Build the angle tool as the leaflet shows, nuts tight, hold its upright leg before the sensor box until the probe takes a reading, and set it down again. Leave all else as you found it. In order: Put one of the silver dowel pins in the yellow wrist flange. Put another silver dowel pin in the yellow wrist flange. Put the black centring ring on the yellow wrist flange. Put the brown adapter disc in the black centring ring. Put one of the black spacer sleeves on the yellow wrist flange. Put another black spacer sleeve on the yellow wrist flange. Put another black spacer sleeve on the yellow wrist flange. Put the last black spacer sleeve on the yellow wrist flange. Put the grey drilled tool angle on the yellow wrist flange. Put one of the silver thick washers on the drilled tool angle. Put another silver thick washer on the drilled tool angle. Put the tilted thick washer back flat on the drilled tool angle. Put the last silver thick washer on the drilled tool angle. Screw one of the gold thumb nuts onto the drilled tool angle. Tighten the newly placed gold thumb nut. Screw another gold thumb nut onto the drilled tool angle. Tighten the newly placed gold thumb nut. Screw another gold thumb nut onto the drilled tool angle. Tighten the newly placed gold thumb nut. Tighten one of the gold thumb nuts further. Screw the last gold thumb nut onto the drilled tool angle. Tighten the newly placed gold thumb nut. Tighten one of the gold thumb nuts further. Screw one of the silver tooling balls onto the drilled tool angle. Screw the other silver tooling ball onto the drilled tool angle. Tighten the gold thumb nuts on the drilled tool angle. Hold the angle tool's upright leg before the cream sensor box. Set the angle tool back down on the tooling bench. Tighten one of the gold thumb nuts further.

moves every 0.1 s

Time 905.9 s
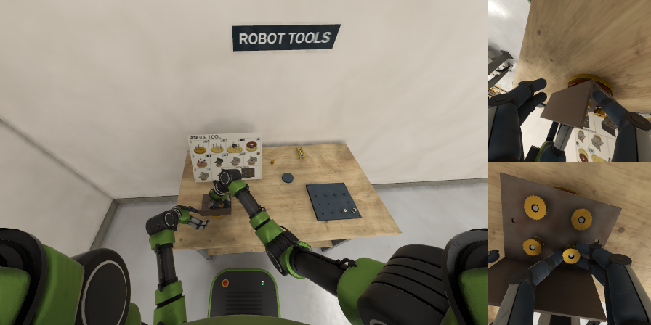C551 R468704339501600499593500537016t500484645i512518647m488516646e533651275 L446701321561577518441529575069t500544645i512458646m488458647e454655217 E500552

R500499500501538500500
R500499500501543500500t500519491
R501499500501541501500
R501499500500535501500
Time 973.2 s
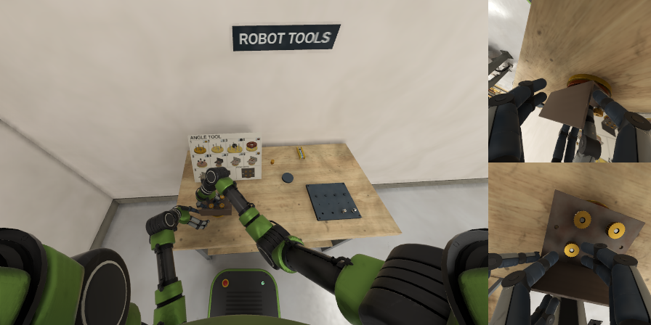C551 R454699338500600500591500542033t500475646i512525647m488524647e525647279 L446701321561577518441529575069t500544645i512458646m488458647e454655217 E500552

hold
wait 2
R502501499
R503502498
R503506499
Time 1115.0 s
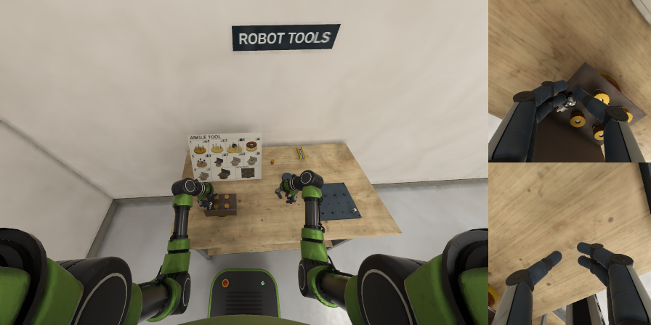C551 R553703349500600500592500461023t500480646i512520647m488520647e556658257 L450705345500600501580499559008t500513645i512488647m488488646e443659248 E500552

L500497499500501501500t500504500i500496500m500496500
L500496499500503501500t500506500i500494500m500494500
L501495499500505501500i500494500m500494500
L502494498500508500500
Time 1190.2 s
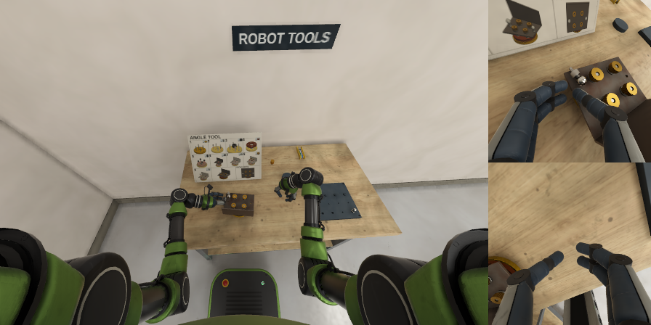C551 R551697349500600500594500465019t500482645i512518646m488518646e556657259 L468704350552569550581478446007t500513646i512488647m488489647e443659247 E500552

R489467504504485496500 L479484500492488501500
R491475508506483494500 L481487499488483501500
R494484510508482492500 L482490499487481502500
R497492510510481490500 L483492500486480502500
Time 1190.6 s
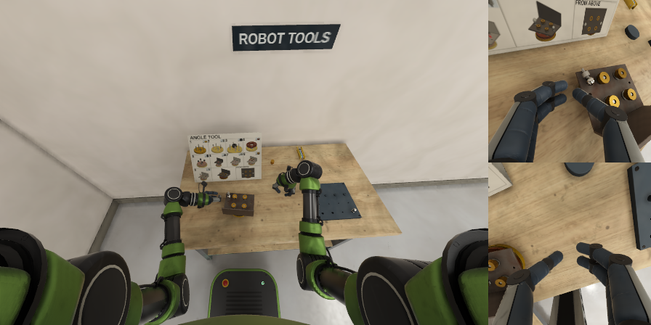C551 R548688351505600506598496482020t500481646i512518646m488518646e556657262 L461700350544575550588474461007t500513646i512488647m488489647e443659245 E500552

R497496511511480490500 L484494501486480502500
R497497511511480489500 L485496502486479502500
R495497511511480489500 L485499503487479502500
R495497511511480489500 L485500504487479502500
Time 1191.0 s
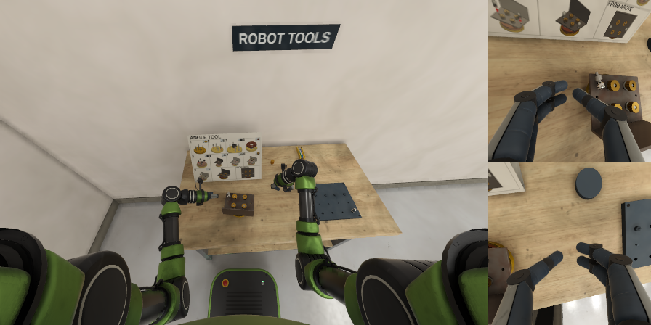C551 R547687355514597520599485502020t500481646i512518646m488518646e555657262 L456699351531583546595472486007t500513646i512489647m488489647e443659244 E500552

R494497510511480490500 L485501505486479502500
R493497510510480490500 L485501505486479502500
R492497510510480490500 L485501505486479502500
R491496510510479489500 L484501505486479503500
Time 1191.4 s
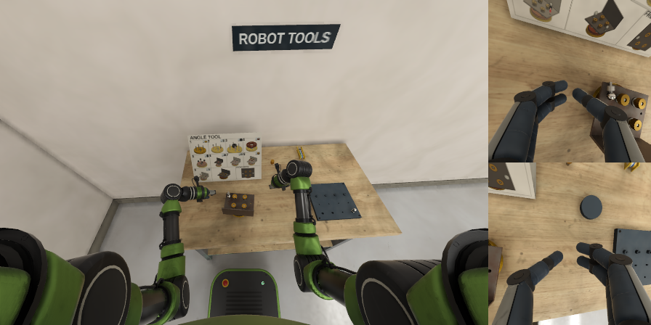C551 R545686359519592535594473521020t500481646i512518646m488518646e554657262 L451699352520590538596474512007t500513646i512489647m488489647e443659245 E500552

R490496510510479489500 L484502506486480503500
R489495510509479490500 L484503506486480503500
R488495510509479490500 L485504506487480502500
R486494510508478490500 L486506504487479502500
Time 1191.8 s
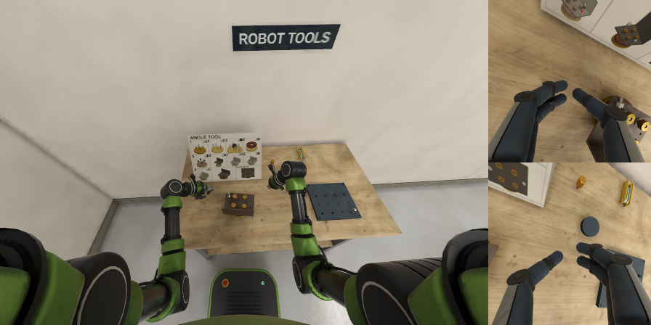C551 R542685363519585548583460538020t500481646i512518646m488518646e553657261 L445701354510596527591480537007t500513646i512489647m488489647e442659248 E500552

R485493509508478490500 L487507504487479502500
R484493508508478490500 L487508502486479502500
R484494507508478490500 L486509502486479502500
R483494506507478490500 L485510502486480502500
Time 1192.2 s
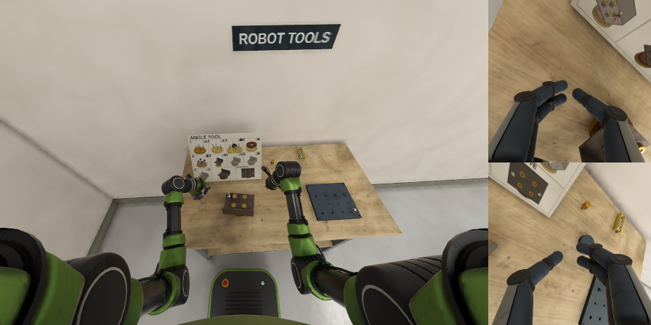C551 R537683367515579560567447552020t500481646i512518646m488518646e552657261 L441703355504599513580489559007t500513646i512489647m488489647e442658253 E500552

R482494506507478490500 L485512502487481502500
R481494506506478490500 L486510503490485502500
R480495505506478490500 L488508502493490502500
R479494504506478490500 L492505501
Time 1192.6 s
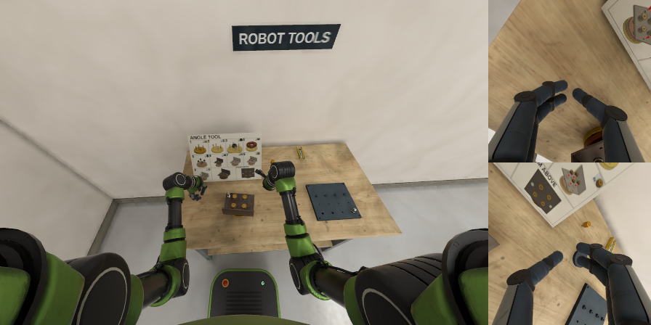C551 R531681369508573568546437562020t500481646i512518646m488518646e551657261 L436707355501600501568498573007t500513646i512489647m488489647e441658257 E500552

R478494503506478490500
R478493502505478490500 L498500499500499500500
R477494502505477490500
R477495501504477490500
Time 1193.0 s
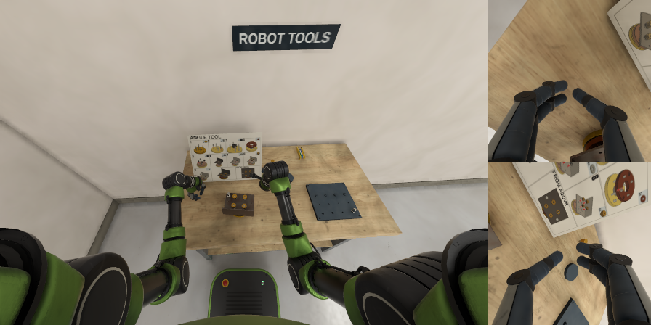C551 R524679370499568573523429567020t500481646i512518646m488518646e549657262 L435708356500600500567500574007t500513646i512489647m488489647e441657258 E500552

R475496501504477490500
R475496500504478489500
R475496499504477489500
R476496499504477490500
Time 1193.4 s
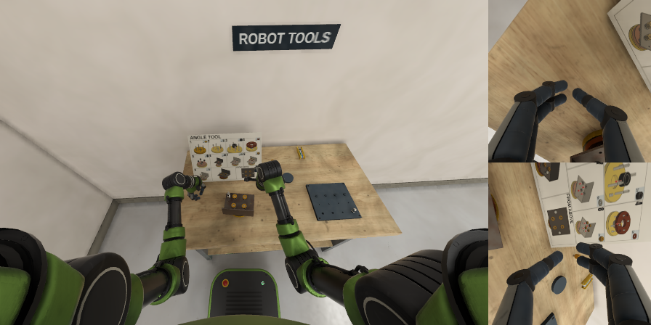C551 R515678371488566574498425566020t500481646i512518646m488518646e548656263 L435708356500600500567500574007t500513646i512489647m488489647e441657258 E500552

R477496499503477490500
R478497499503478490500
R478497498502478489500
R478498496502477489500
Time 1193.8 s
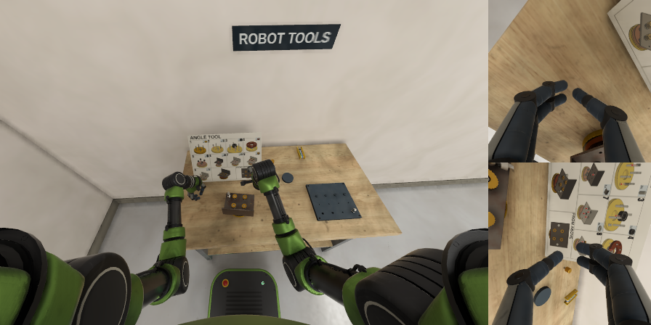C551 R509677370478565573477424561020t500481646i512518646m488518646e546656265 L435708356500600500567500574007t500513646i512489647m488489647e441657258 E500552

R478498495501477489500
R478499494501477489500
R478499494501478489500
R479499494501478489500
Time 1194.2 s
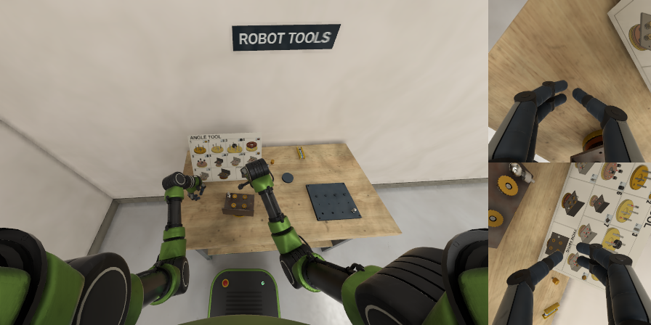C551 R500677369468568566451428549020t500481646i512518646m488518646e544655267 L435708356500600500567500574007t500513646i512489647m488489647e441657258 E500552

R481499494501478489500
R482500493500477489500
R482501493499477488500
R483500492499478488500
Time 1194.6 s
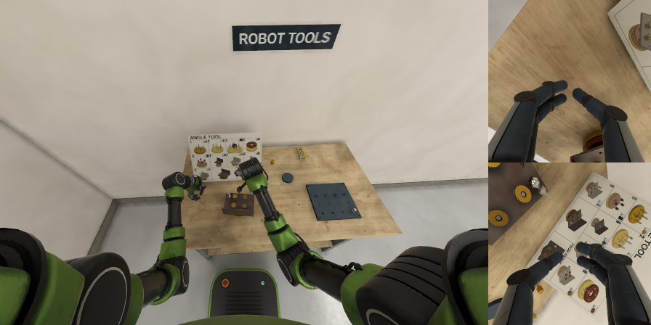C551 R494677367461572557432436535020t500481646i512518646m488518646e541654268 L435708356500600500567500574007t500513646i512489647m488489647e441657258 E500552

R483500492499478488500
R484501492499478488500
R484501492499478488500
R485501492499478488500
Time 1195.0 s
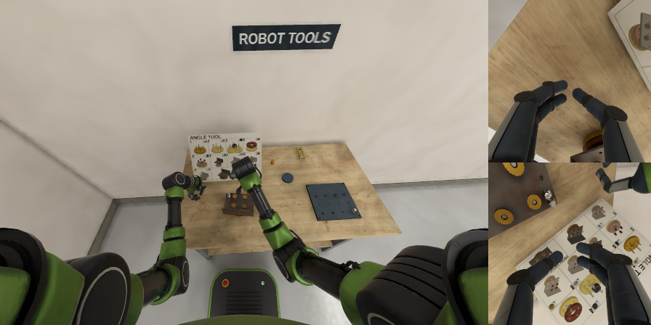C551 R489678364458578546417446517020t500481646i512518646m488518646e538653271 L435708356500600500567500574007t500513646i512489647m488489647e441657258 E500552

R487501492498478488500
R488501492498478487500
R490500492497479487500
R491500492497479487500
